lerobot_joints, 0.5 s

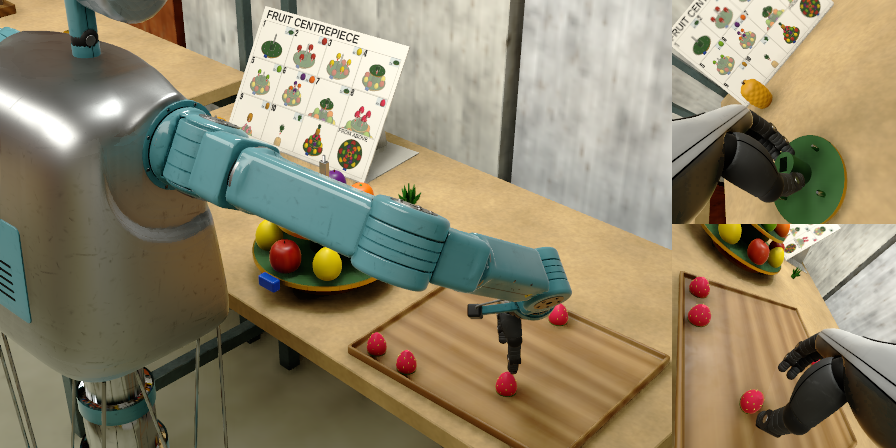R joints 64 90 -92 87 135 -39 -75, 369 -507 948, 0 -1 -100, 74 67 0, 56, tips 15 11 124, 21 82 125, 4 82 125. L joints 23 81 -51 91 77 -23 3, 422 496 903, 0 0 -100, -99 14 0, 22, tips 16 -28 124, 21 -65 125, 4 -65 125. Torso joints 404. Base. Camera -697 -1176 1897, 62 60 -51, 69 -73 -2
{"right_j1.pos": 64.2, "right_j2.pos": 90.0, "right_j3.pos": -92.4, "right_j4.pos": 86.7, "right_j5.pos": 134.8, "right_j6.pos": -38.9, "right_j7.pos": -75.4, "right_grip.pos": 58, "right_thumb_x.pos": 15.2, "right_thumb_y.pos": 11.2, "right_thumb_z.pos": 124.4, "right_index_x.pos": 20.9, "right_index_y.pos": 82.2, "right_index_z.pos": 125.4, "right_middle_x.pos": 3.9, "right_middle_y.pos": 82.0, "right_middle_z.pos": 125.2, "left_j1.pos": 23.0, "left_j2.pos": 81.0, "left_j3.pos": -50.8, "left_j4.pos": 91.0, "left_j5.pos": 77.1, "left_j6.pos": -22.6, "left_j7.pos": 3.2, "left_grip.pos": 23, "left_thumb_x.pos": 15.7, "left_thumb_y.pos": -27.8, "left_thumb_z.pos": 124.0, "left_index_x.pos": 20.9, "left_index_y.pos": -64.5, "left_index_z.pos": 125.4, "left_middle_x.pos": 3.7, "left_middle_y.pos": -64.9, "left_middle_z.pos": 125.3, "t1.pos": 404.0, "forward.pos": 0.0, "left.pos": 0.0, "turn_left.pos": 0.0}

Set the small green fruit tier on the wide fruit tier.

{"right_j1.pos": 64.2, "right_j2.pos": 89.9, "right_j3.pos": -92.4, "right_j4.pos": 86.6, "right_j5.pos": 134.9, "right_j6.pos": -38.9, "right_j7.pos": -75.5, "right_grip.pos": 59, "right_thumb_x.pos": 15.3, "right_thumb_y.pos": 11.3, "right_thumb_z.pos": 124.4, "right_index_x.pos": 20.9, "right_index_y.pos": 82.3, "right_index_z.pos": 125.5, "right_middle_x.pos": 3.9, "right_middle_y.pos": 82.1, "right_middle_z.pos": 125.2, "left_j1.pos": 25.0, "left_j2.pos": 88.2, "left_j3.pos": -48.1, "left_j4.pos": 98.1, "left_j5.pos": 81.2, "left_j6.pos": -27.2, "left_j7.pos": 3.9, "left_grip.pos": 7, "left_thumb_x.pos": 16.7, "left_thumb_y.pos": -49.3, "left_thumb_z.pos": 117.2, "left_index_x.pos": 20.3, "left_index_y.pos": -49.7, "left_index_z.pos": 120.3, "left_middle_x.pos": 4.4, "left_middle_y.pos": -56.4, "left_middle_z.pos": 122.1, "t1.pos": 404.1, "forward.pos": 0.0, "left.pos": 0.1, "turn_left.pos": 0.0}
